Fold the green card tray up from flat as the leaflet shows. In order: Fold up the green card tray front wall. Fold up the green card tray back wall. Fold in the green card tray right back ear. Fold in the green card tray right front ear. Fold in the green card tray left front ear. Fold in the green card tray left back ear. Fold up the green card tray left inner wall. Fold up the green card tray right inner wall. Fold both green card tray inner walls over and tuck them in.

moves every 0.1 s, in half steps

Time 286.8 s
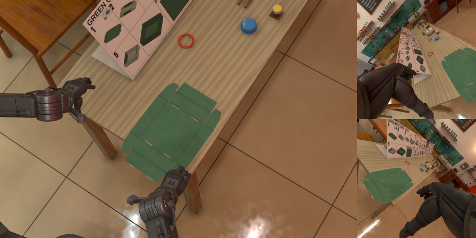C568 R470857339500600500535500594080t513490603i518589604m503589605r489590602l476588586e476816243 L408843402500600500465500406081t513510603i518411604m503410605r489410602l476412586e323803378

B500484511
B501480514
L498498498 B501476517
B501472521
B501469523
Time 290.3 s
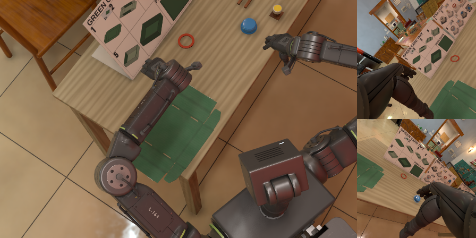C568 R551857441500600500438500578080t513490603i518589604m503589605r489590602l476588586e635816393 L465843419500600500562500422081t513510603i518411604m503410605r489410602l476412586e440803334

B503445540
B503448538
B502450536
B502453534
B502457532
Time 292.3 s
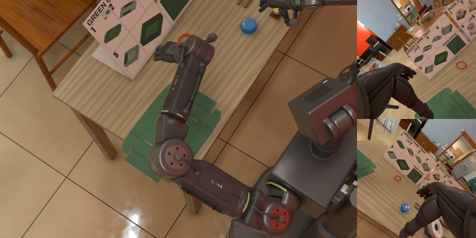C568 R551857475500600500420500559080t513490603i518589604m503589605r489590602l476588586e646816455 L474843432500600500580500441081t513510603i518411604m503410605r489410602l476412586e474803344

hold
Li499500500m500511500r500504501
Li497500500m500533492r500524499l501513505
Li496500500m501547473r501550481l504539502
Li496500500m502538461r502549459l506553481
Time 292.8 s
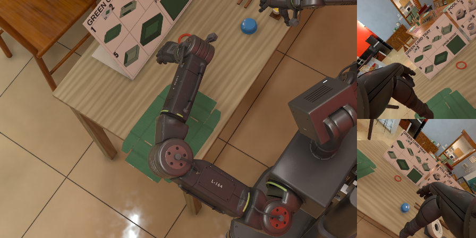C568 R551857475500600500420500559080t513490603i518589604m503589605r489590602l476588586e646816454 L474843432500600500580500441070t513510603i515411604m504445596r489438600l478429591e474803344

Lm502519467r502528457l505539461
Lm501505483r501507473l502515466
Ll500501484
Lr500500497l500500496
Ll501500498
Ri499500500m500489500r500496501
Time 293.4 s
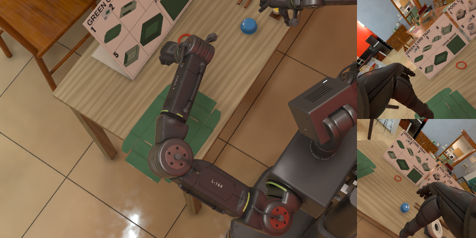C568 R551857475500600500420500559080t513490603i518589604m503589605r489590602l476588586e646816454 L474843432500600500580500441060t513511603i513412604m505463563r491466556l482468552e474803344

Ri497500500m500467492r500476499l501487505
Ri496500500m501453473r501450481l504461502 Ll500500499
Ri496500500m502462461r502451459l506447481
Rm502481467r502472457l504461461
Rm501495483
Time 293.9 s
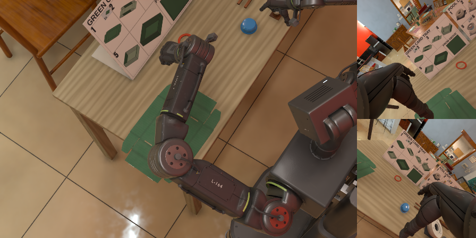C568 R551857475500600500420500559061t513490603i513589604m505538568r491534566l482533569e646816454 L474843432500600500580500441060t513511603i513412604m505463563r491466556l482468551e474803344

Ll500499499
Rr500501497l500502495
Rr500500499l501501497
R498506498498502502500r500500499
R494522501494504503500e496530516
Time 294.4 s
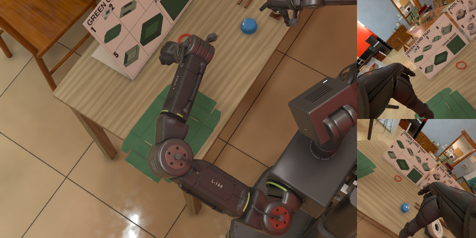C568 R551858475500600499420500560060t513489603i513589604m505537563r491534556l482533550e646816455 L474843432500600500580500441060t513511603i513412604m505463563r491466556l482467550e474803344

R488544502489508507500e490556527
R474568500483510508500e482582540
R457592490479510509500e465604550
R433610472477508509500
R406620449477504507500e416632563
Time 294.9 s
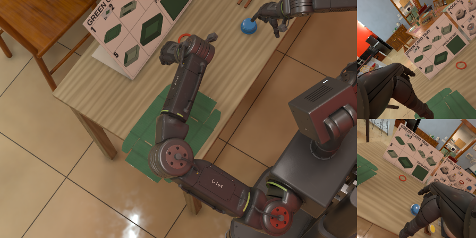C568 R543875473494599485424505564060t513489603i513589604m505537563r491534556l482533550e641833462 L474843432500600500580500441060t513511603i513412604m505463563r491466556l482467550e474803344

R382622419481498505500e385630561
R362616388487490504500e353618554
R352602358495482503500e326596544
R353586336506476503500e308570532
R365568326516470504500e300542516
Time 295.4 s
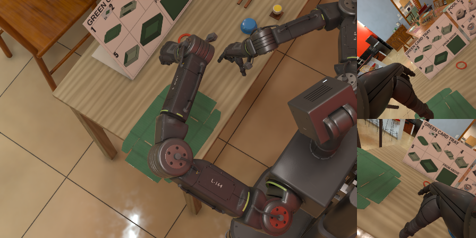C568 R517896451494597477419508558060t513489603i513589604m505537563r491534556l482533550e611856473 L474843432500600500581500441060t513511603i513412604m505463563r491466556l482467550e474803344

R385554326525468508500e302514501
R408542338531466512500e318494487
R431532357532468515500e336476475
R450524382530470514500e361468468
R466518408527474512500e389466468
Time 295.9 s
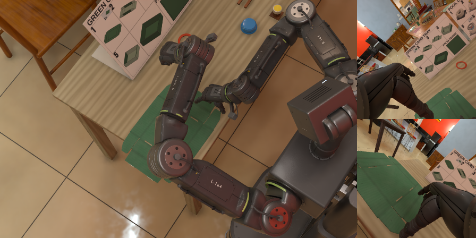C568 R497906418489599497407491536060t513489603i513589604m505537563r491534556l482533550e573856470 L474843432500600500581500441060t513511603i513412604m505463563r491466556l482467550e474803344

R479512434521480511500e421474473
R489508460513486508500e452482481
R497502479
hold
hold
hold
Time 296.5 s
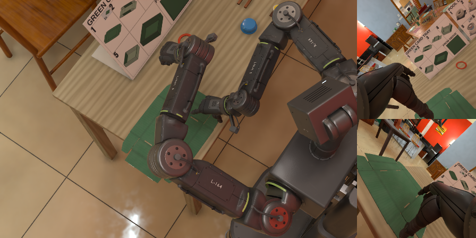C568 R495907411485599504405484528060t513489603i513589604m505537563r491534556l482533550e563852467 L474843432500600500580500441060t513511603i513412604m505463563r491466556l482467550e474803344

hold
R500500498502500500500
R500502498t500502501i500493502 L501504496500502500500
R500516498t500508501i500488495 L491528489500516500500e489504480
R500532498t500510498i500485490 L481556479500532500500e469524463
R501544496t500512494i500488487 L471576474500542500500
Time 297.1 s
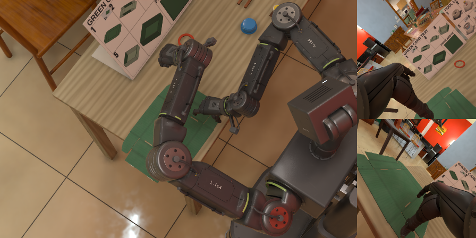C568 R495910411485599505405484528048t512495604i513575600m505537563r491534556l482533550e562853466 L473847431500600500576500435060t513511603i513412604m505463563r491466556l482467550e472804341

R501546496t500508494i500497494 L470582472500548500500
R502548498i500498496 L470582472500548500500
R502544500t501499491 L472582472500548500500
R504532499t499501489 L472584472502548498500
Rt500502493 L472586470502548498500
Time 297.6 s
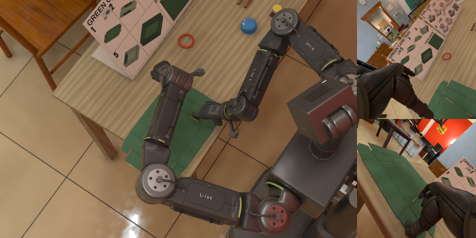C568 R494919411485599505405484527035t513505598i513569592m505537563r491534556l482533550e563859465 L467862426500600499552500415060t513511603i513412604m505463563r491466556l482467550e463817330

Rt500503494 L468588469500548498500e476564454
Rt500501501i500498500m500500499 L468586469500548500500e481560459
Rt500506501i501493499m500500498r500500498l500500498 L468586471500548500500e486556470
Rt500502499i500501500m500500499r501500500l500500499 L470584472502548500500
Rt500501497i500502500l500500501 L472584472502550500500
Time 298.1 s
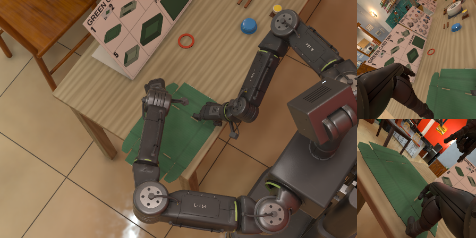C568 R495920411485599505405484528027t513511593i513565591m505537561r492534554l482533549e563860465 L459883419500600500516500401060t513511603i513412604m505463563r491466556l482467550e459829322

Rm500500501r500500501l500500501 L470584472500550500500
L472582472500548500500
L473580474500548500500
L479576477502548500500
L482570481502550500500
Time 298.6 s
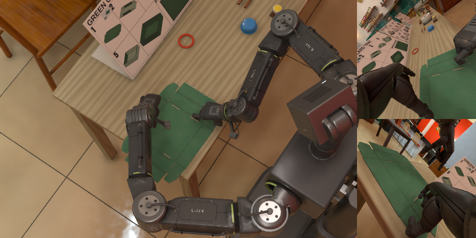C568 R495920411485599505405484528030t513510591i513569591m505537562r492534555l482533550e563860465 L454898414501600500484500401060t513511603i513412604m505463563r491466556l482467550e458843319

L488564488502550502500
L493558493500550502500
L498554498500548502500
L502548498500546500500
L502534498500532500500
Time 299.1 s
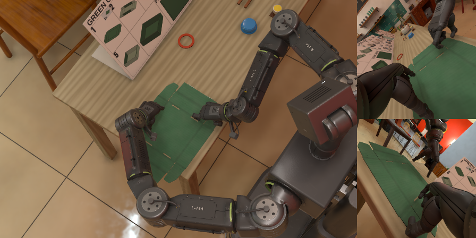C568 R495920411485599505405484528030t513510591i513569591m505537562r492534555l482533550e563860465 L451913412501600500447500415060t513511603i513412604m505463563r491466556l482467550e460854325

Le505508521
hold
hold
hold
hold
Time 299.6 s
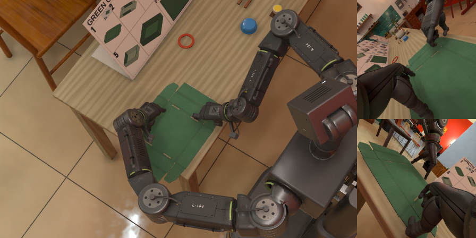C568 R495920411485599505405484528030t513510591i513569591m505537562r492534555l482533550e563860465 L451915412501600500441500419060t513511603i513412604m505463563r491466556l482467550e461855327

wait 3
L502496498
R502498500
hold
hold
R502498498
hold
L502508500
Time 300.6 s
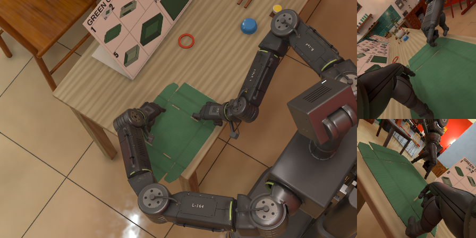C568 R495920411485599505405484528030t513510591i513569591m505537562r492534555l482533550e563860465 L451915412501600500441500419060t513511603i513412604m505463563r491466556l482467550e461855327

L504526501
L504538501
L504538501
L502532500
L502526498
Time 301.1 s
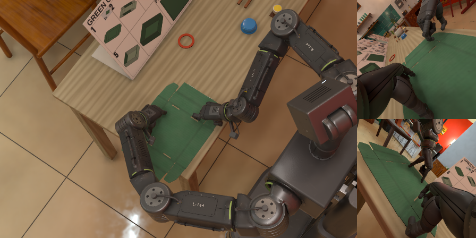C568 R495920411485599505405484528030t513510591i513569591m505537562r492534555l482533550e563860465 L451922413501600500441500419061t513511603i513412604m505463563r491466556l482467550e462859329

L506520503
L509516509
L515516522
L523516540t501497501i501498499
L529516551i501496499
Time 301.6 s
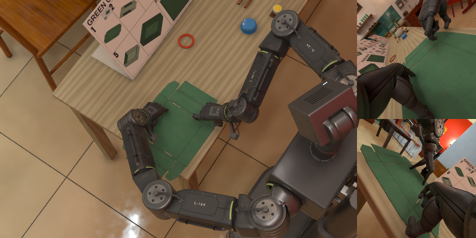C568 R495920411485599505405484527030t513510591i513569591m505537562r492534555l482533550e563860465 L453922416501600501441501419064t513515602i512414605m505463563r491466556l482467550e463860332

L533516555t500494502e517504555
L533516555
L533516555t500493503i501496499
L533514555
L532514557t500492502
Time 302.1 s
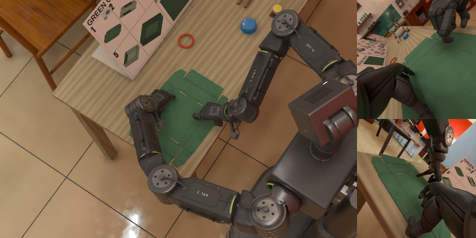C568 R495920411485599505405484528030t513510591i513569591m505537562r492534555l482533550e563860465 L459922428501600500441501419066t512514602i513409603m505463563r491466556l482467550e466860342

L528514548t500491503
Lt500490503i501500500
L511512512t501490504i501501501
Lt501489504i501502501
Lt501488504
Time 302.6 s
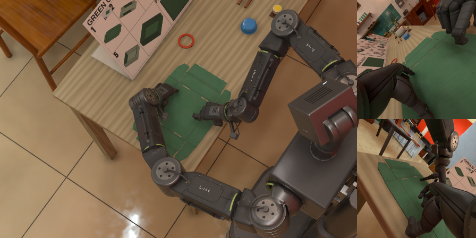C568 R495920411485599505405484527030t513510591i513569591m505537562r492534555l482533550e563860465 L462922433501600500441501419066t513514602i513409603m505463563r491466556l482467550e469861348

Li501502501
R502502500 Lt500486504i500502501
R501512496 L504518501500502500500i500503501
R501524492500502500500 L504522501t501485504
R499530492e491516491 Lt501484504
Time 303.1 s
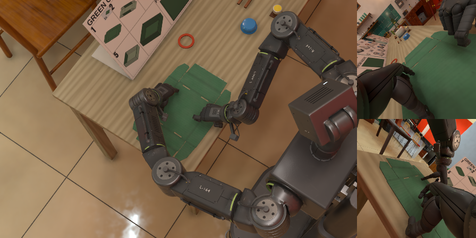C568 R495922410485599505405484528030t513510591i513569591m505537562r492534555l482533550e563861464 L462922433500600501441501419066t513514602i513409603m505463563r491466556l482467550e469861348

R499528496e491512491 Li500504501
R492518503 L504522501t501483504i501505502
R489510509 Lt501482504
R484508514 Lt501481504i501506502
R484508514 Lt501480505i501506502
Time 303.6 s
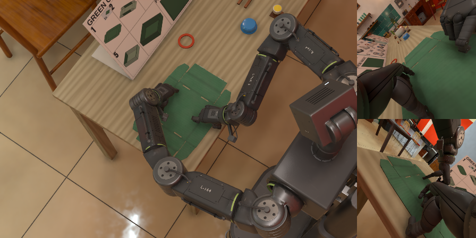C568 R493924410485599505405484528029t512510591i513569591m505537562r492534555l482533550e561862463 L462922433500600500441500419065t512514602i512409603m505463563r491466556l482467550e469861349

Rt501499500 Lt501480505
Lt501479505i501507503
hold
Lt502478505i502508503
hold
Lt502477505i502508503
R495506507t500501500 Li502509503
R495502507 Lt502476505
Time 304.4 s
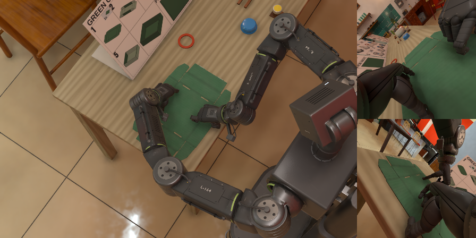C568 R493924411485599505405485528031t514509591i513569591m505537562r492534555l482533550e561862463 L462922433500600500441500419064t512513602i513409603m505463563r491466556l482467550e469861349

R495496507
R495490507 Lt502475505i502510503
R495486507
R495482507t498503499
R493482507 Li501511503
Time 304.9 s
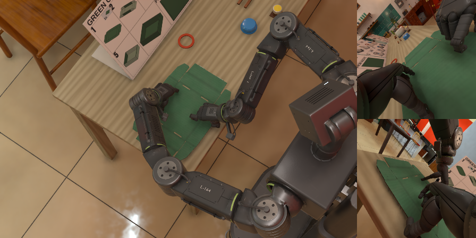C568 R492922411485599505405484528032t515507592i513569591m505537562r492534555l482533550e561861464 L462922433500600500441500419064t513513602i513409603m505463563r491466556l482467550e469861349

R491480509t497504498 Lt501474505
R488480511t496505498
R486478510 Li501512504
R484480512500500500500t496505497 Li502513504
R482482516t496506497 Li502514504
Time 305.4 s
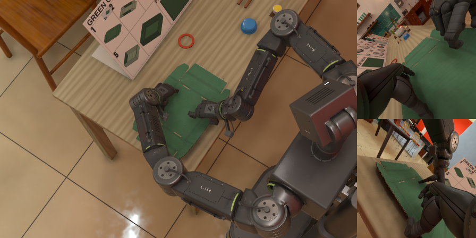C568 R491918412485599505405484528032t514508592i513569591m505537562r492534555l482533550e561858464 L462922433500600500441500419063t512512603i512410603m505463563r491466556l482467550e469861349

R479486517t496506497e495480503 Lt503475505i502514504
R479494517t496505498
R479498517 L502524498t503476504i502514503
R473500522
R468502528t498501499
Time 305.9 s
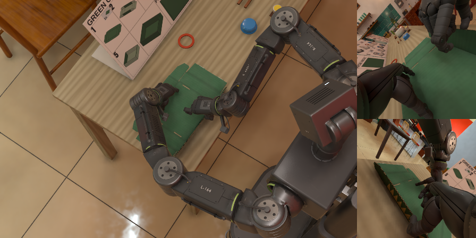C568 R487915415486599505405485529026t511513590i513569591m505537562r492534555l482533550e560855465 L462922433500600500441500419061t512511603i512410603m505463563r491466556l482467550e469861349

R466504530 Lt503477504
R468504528t500499500 Lt503477504
R470506526t500498500
R470512526
R470518524t500498500
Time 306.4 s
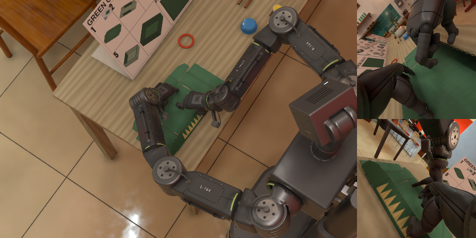C568 R480916420485599505405485528029t511511590i513569591m505537562r492534555l482533550e560855465 L462922433500600500441500419062t513511603i513410603m505463563r491466556l482467550e469861349

R475510519
R486488510e496484501 Lt502478504
R497464506t501500500
R505448507500498500500
R518450527499494496500 L505512497
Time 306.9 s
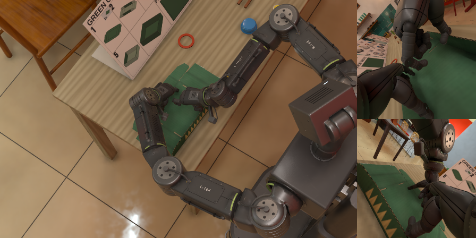C568 R479911423485599505405484528030t513510591i513569591m505537562r492534555l482533550e560852465 L462922433500600500441500419062t513511603i513410603m505463563r491466556l482467550e469860348

R534466559498488488500 L505492495
R540484588498484484500e569450538 L512478484
R539496600499480482500 L525472469t502483503e472474456
R515500595499478482500 L539474449t502494501i500499501e467476435
R478504584497478479500 L554482429t499512498i499490498e466480425
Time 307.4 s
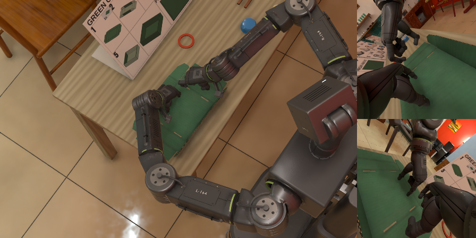C568 R485909441497600502401496515030t513510591i513569591m505537562r492534555l482533550e571843472 L466918428500600500441500419037t515491607i514420607m505463563r491466556l482467550e465857342

R439508572497480479500 L564492416t498518496i499489497e469482415
R410510564499480480500 L567500410t498517496
R398514548499480482500 L564508416
R395520530500480484500 L556512429
R408532509498478484500 L543518450
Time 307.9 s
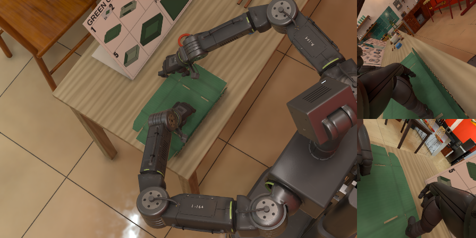C568 R466912452511599501401511501030t513510591i513569591m505537562r492534555l482533550e557841465 L478919412500600501441500419058t513510603i513415605m505463563r491466556l482467550e460854324

R430546494499478482500 L526526471
R457544490498482486500 L512530488
R481532489 L505530497
R495514493 L502526498i500496499
Li500496498
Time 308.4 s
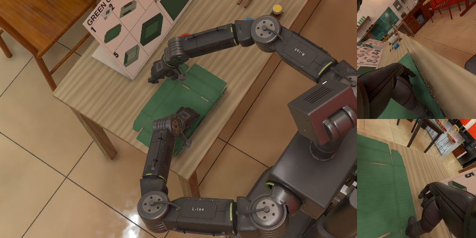C568 R459918451519598501402519491030t513510591i513569591m505537562r492534555l482533550e545849454 L481922410500600501441501419060t512512603i512414605m505463563r491466556l482467550e460856322

Li500495498
Li501495498
Lt502498501i501494498
Li501493498
hold
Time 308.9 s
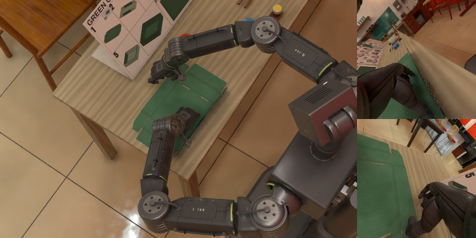C568 R459919450519598502402519491030t513510591i513569591m505537562r492534555l482533550e544850454 L480922410500600501441501420063t512512603i512411604m505463563r491466556l482467550e460856322

Li501494498
R500500502 Lt501496501
R500502502 L501522496t501496501
Li501499500
Lt502495502i501500500
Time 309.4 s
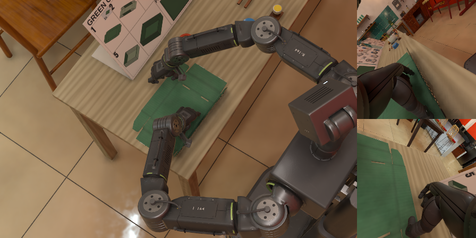C568 R459919451519598501402519491030t513510591i513569591m505537562r492534555l482533550e544850454 L480922410500600500441500419065t512513602i513408603m505463563r491466556l482467550e460856323

Lt502494502
Li501501501
Lt502493502i501502501
hold
R500502500 Li501503501
R498514498 Lt502492502
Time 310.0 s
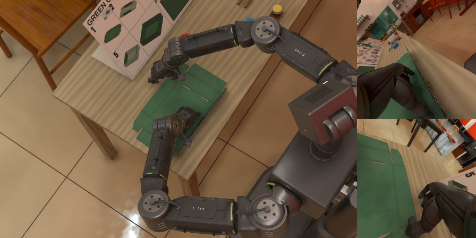C568 R459919451519598502402519491030t513510591i513569591m505537562r492534555l482533550e544850454 L480922410500600500441500419064t513513602i513409603m505463563r491466556l482467550e460856323

R498528498 Li501503502
R499536496
R503534496 Lt502493501i501504501
R507520495 Li501505502
R513510494 Lt501494501i500506503
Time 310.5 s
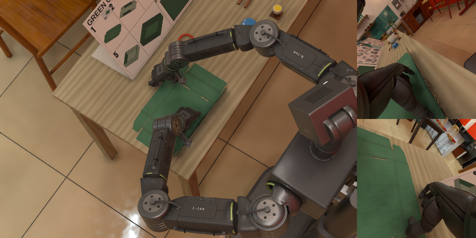C568 R459924450518598501402518491030t513510591i513568590m505537562r492534555l482533550e544853453 L480922410499600500441499419064t513512602i513408602m505463563r491466556l482467550e460855323

R518508490 Li501507503
R518508488i500501502 Li501508503
hold
R509508493501498496500 Li500508503
Ri500499502 Lt501493502
Ri500498503
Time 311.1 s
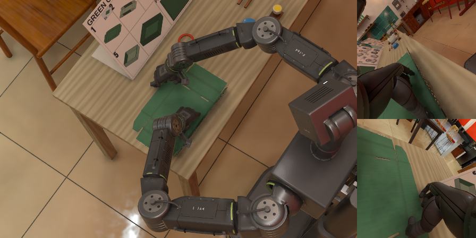C568 R461924449518598502402518492031t513510591i513571590m505537562r492534555l482533550e546852455 L480922410500600500441500420065t513513602i513409603m505463563r491466556l482467550e460856322

Ri500497503 Li501509503
hold
Ri500496502
R505510495 Lt501493501i501509503
R503506494i500495502
R503498494 Li501510503
R505494495e500490500
R507490495i501495501e500486502
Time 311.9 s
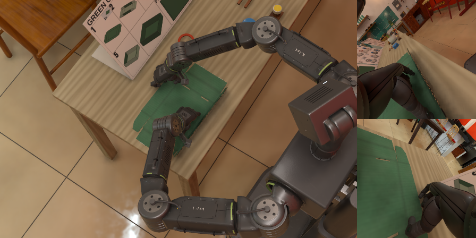C568 R461923449518598502402518491031t513510591i512571593m505537562r492534555l482533550e546851455 L480922410500600500441500420065t513513601i513409603m505463563r491466556l482467550e460856322

R507486493i501494499 Li501511504
R507482493 Lt500493502i500512504
R507482491i501492498 Lt500492502
R510482489i502492497 Li500512504
R512480488501498496500i502491497
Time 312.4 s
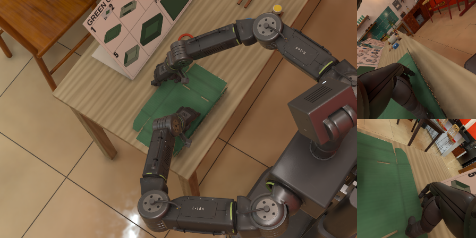C568 R462920449519598502402519492031t513510591i512572593m505537562r492534555l482533550e546848456 L480922410500600500441500420065t513514601i513410604m505463563r491466556l482467550e460856322

R514478486501498492500i502491497 Li500512503
R516480484499498490500i502490497 Lt500491502
R518484484499498490500
R518490486499498490500 Li501513504
R518496486
